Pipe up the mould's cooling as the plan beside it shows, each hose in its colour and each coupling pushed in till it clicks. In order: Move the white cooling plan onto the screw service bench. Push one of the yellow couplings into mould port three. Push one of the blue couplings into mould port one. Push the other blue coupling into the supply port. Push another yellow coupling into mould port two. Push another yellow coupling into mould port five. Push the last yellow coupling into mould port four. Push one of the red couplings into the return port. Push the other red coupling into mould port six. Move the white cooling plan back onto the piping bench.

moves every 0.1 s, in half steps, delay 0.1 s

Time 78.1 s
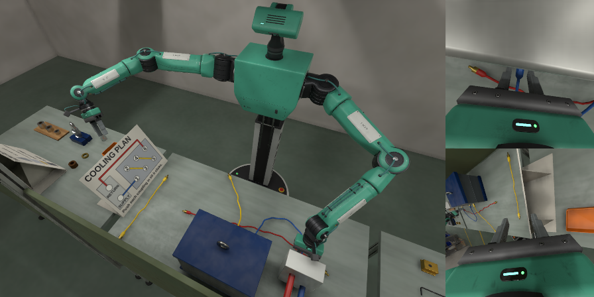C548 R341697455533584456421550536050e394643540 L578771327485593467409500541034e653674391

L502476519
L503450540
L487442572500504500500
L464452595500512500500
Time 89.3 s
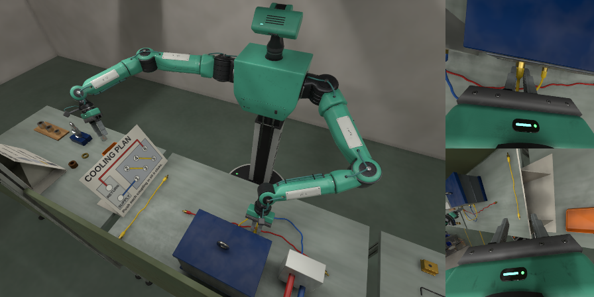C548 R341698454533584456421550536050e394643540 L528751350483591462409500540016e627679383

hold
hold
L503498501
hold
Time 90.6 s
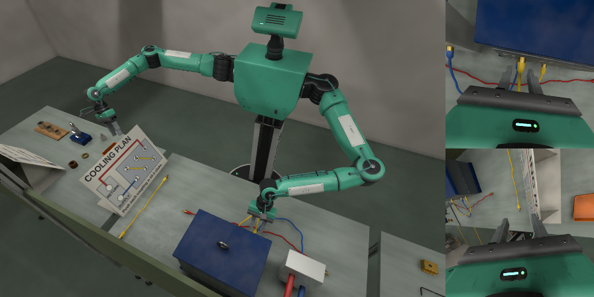C548 R363705458531590469419542540050e396646553 L532743355483591462408500540034e634674384

R607570464532492507500e490484439 L610460514505476498504e582468522
R604572463532492507494 L621478506509464496500e578472526
R599576466532492507500e490494410 L625498494514456496500e573480530
R591586469532494507500e492510400 L622512479514454498500
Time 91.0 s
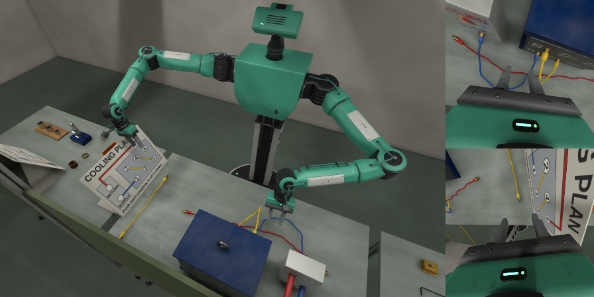C548 R385721450527596493414527544047e394643539 L555735357492593464402500521038e652669389

R576598474532494507500e497516387 L617526467513454499500
R562610481530492508500e503522378 L612534457513454499504
R541618488531492510500e509544384 L607540451513454500500
R525616493528494509500e517562393 L602542449512454503503
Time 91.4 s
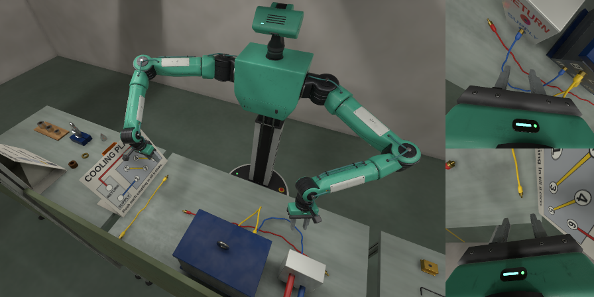C548 R400744445521596518411511544047e394649515 L579741349504596473401500487042e663668396

R519608498523494507503 L600542450510456502500
R513594500515496504500 L595538452508460503500
R510576502508498503495 L585536459508468503500
R507556501 L567528465505476502500
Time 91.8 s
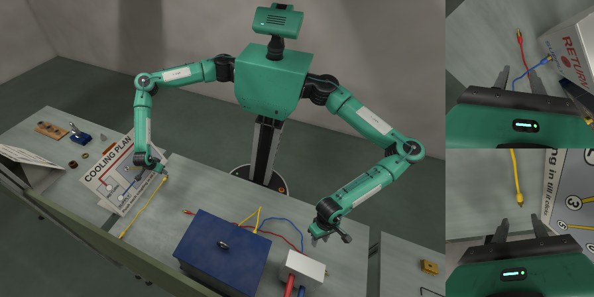C548 R403766444516593534409501542050e398661500 L600751338508598482410500457045e668669400

R504530500 L539516480503486501500
R501510502
L501498502
hold
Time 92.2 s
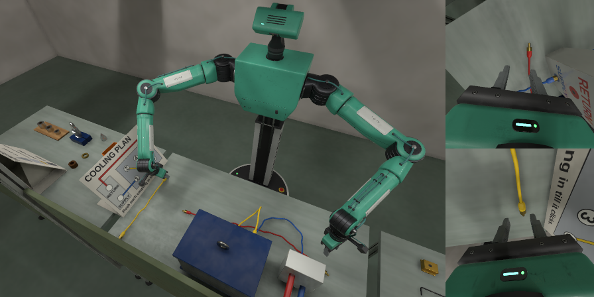C548 R404772443516593534409500542045e399663498 L607754334509599485414500450045e669670400

hold
hold
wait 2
R499498503 L498496505
R497498503
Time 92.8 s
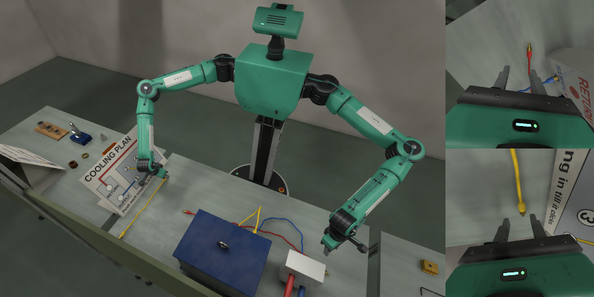C548 R404772443516593534409500542045e399663498 L607754334509598485413500450045e669670400

hold
hold
hold
R496526506500500500497 L516508493
R492550510500502500489 L532514483
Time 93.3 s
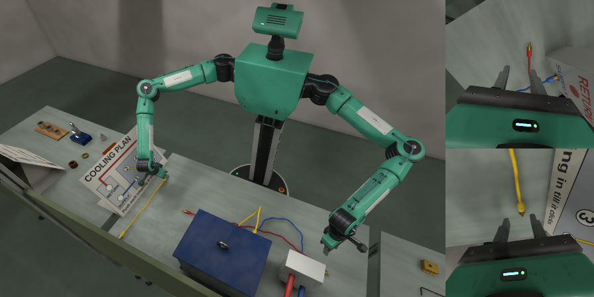C548 R403773443516593534409500542045e400664498 L607754334509598485413500450045e669670401

R494552511 L525512488
R499536507
R501518506 L501498502498500501500
hold
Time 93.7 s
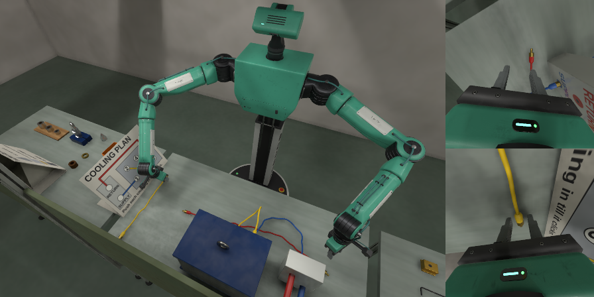C548 R402783445516593534410500543034e401670496 L611756332509598485414500450045e669670401

hold
R501498502500500500466
hold
hold
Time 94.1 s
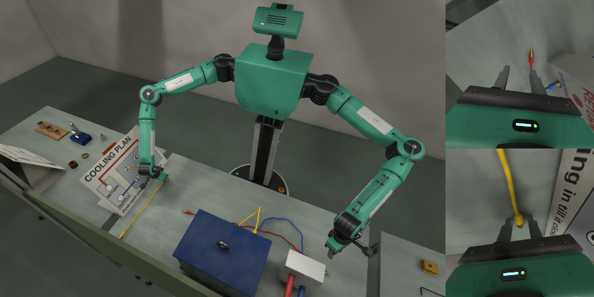C548 R402783445516593534410500543017e401670496 L612756332509598485414500450045e669670401

hold
hold
hold
R515468509
R532434516500496500500
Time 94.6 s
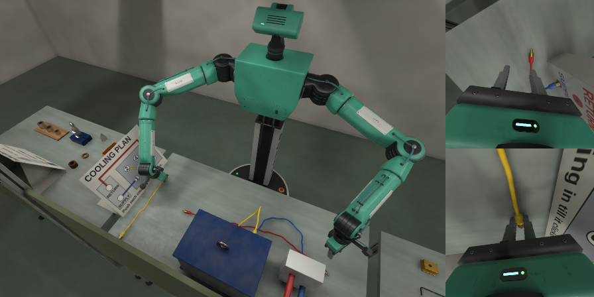C548 R404781446516593534410500543017e400668498 L611756332509598485414500450045e670670401

R544406524500482500500e481434531
R552394527500468500500e483442534
R548400524500450500500e487460534 Le492498493
R543414522502438499500
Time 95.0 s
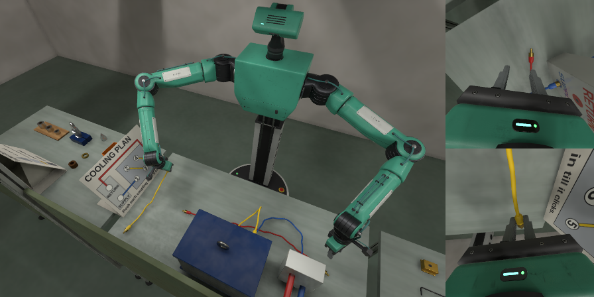C548 R413760451507593536402499521017e396656507 L612756332509598485414500450045e669670401

R539424517502432499500
R538428516502432499500
R540428515501432497500
R539430513499432498500
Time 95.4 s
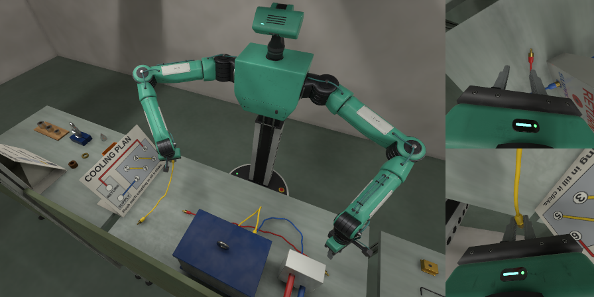C548 R422745454489593536404500471017e395649510 L611756332509598485414500450045e669669401

R536432508500432500500e501462497
R534436502500432500500e506466489
R531444497500432500500e506470489
R528454494502432499500e503472492
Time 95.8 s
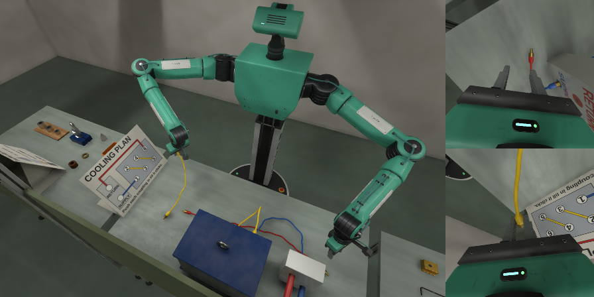C548 R429731454472593526431499427017e396641510 L612756332509598485414500450045e669670401

R524458491501432497500
R522464490499432498500
R521466488499434498500
R522468486499434498500
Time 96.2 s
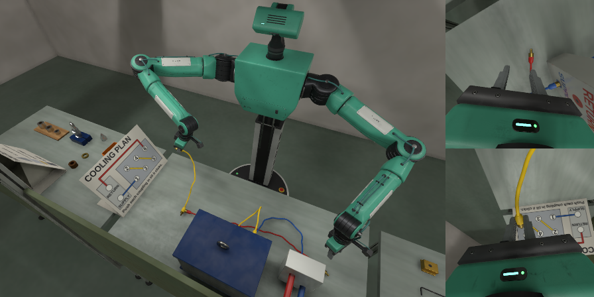C548 R434723451464593509475500403017e396637510 L612756332509598485414500450045e669669401

R520470482499432498500e504480505
R520472480500432500500e502478508
R520474480500432500500e500484513
R519476478499432498500e498494521
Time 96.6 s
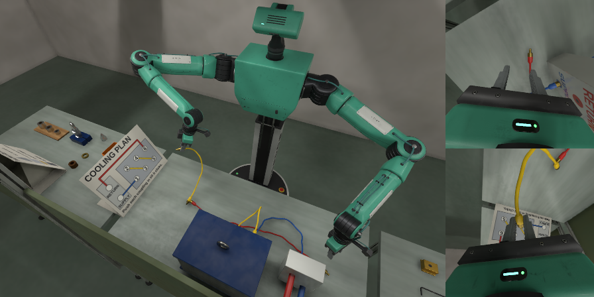C548 R439717447463593491526501403017e396633513 L612756332509598485414500450045e669669401

R520478476499432498500e493512527
R521480473499432498500e494516525
R524486471499432498500e497506517
R526490466499432498500e501496506
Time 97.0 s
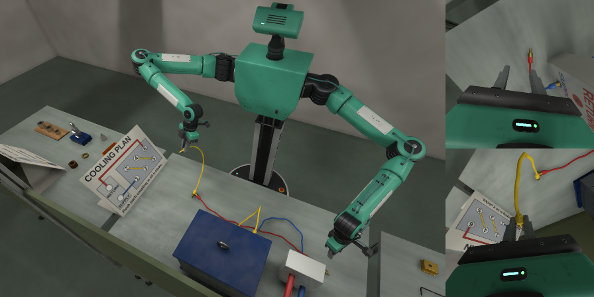C548 R443713440473593474569500428017e395634518 L611756332509598485414500450045e669669401

R530498460499432498500e502496495
R535506456499432498500e504498480
R538524449499432498500e507504462
R543540445499432498500e510508445
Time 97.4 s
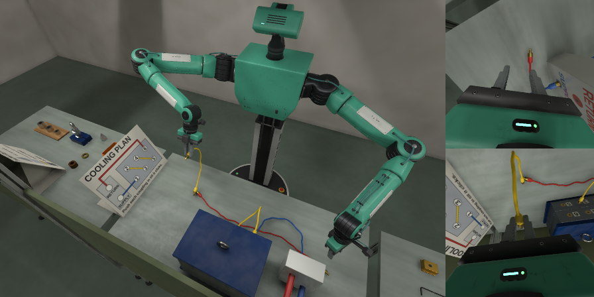C548 R450715430489593465596500471017e396634514 L612756332509598485414500450045e669669401

R544554443499430498500
R547562443497432499500
R551570444497436499500
R557580441499444498500
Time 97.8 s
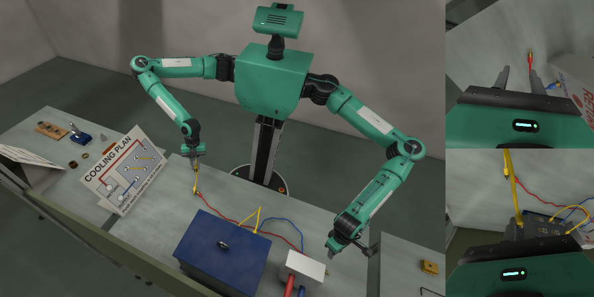C548 R460729417508593463598500521017e399638499 L611756332509598485414500450045e669669401

R563586440500468500500e539538392
R567592441
R572592445500506500500
R573590447500518500500
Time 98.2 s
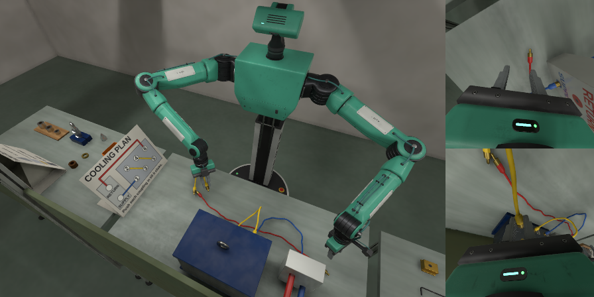C548 R474748404512593465594500533017e408649477 L612756332509598485414500450045e669669401

R572584445498534501500
R566578443498548501500
R557560446498558501500
R544540447500564500500
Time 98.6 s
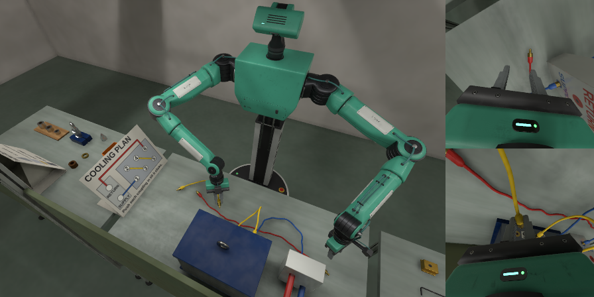C548 R489764391501593463600500503017e423667461 L612756332509598485414500450045e669669401

R526528446500560500500
R513526446498552501500
R497522451498542501500
R487518457500530500500
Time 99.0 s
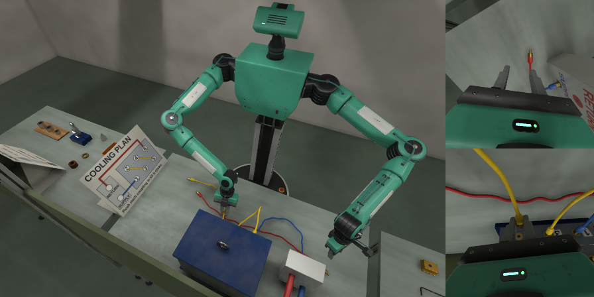C548 R492770379487593465594500465017e436677452 L612756332509598485414500450045e669669401

R489510476500516500500
hold
R499498503498502501500
hold
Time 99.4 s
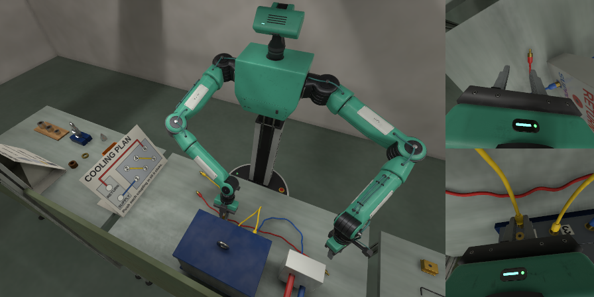C548 R491772375484593466591500459017e438678451 L612756332509598485414500450045e669669401

hold
hold
R493494499
R486488493498500501500
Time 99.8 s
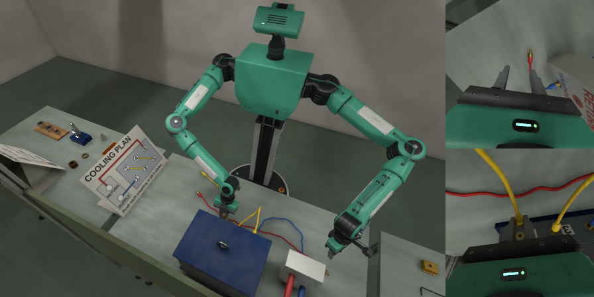C548 R490771375484593466591500458017e438678451 L612756332509598485414500450045e669669401

R482486490496500502500
R482488490496500502500
R487492491
R491494491498500501500
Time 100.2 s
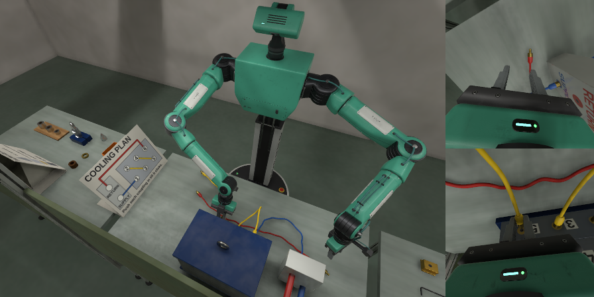C548 R487769373483592464591500458017e437677451 L612756332509598485414500450045e669669401

R494496492
R495498494
R495498494
R495498494
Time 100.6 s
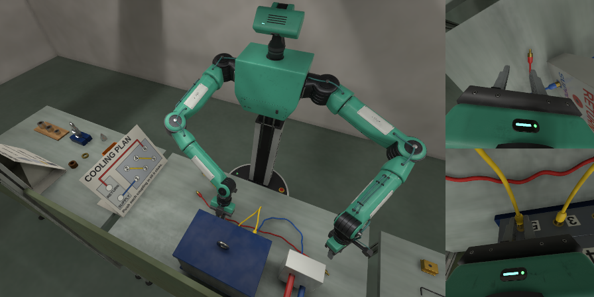C548 R486769370483592464591501459017e437677451 L612756332509598485414500450045e669669401

hold
hold
hold
R494498492
R491498484
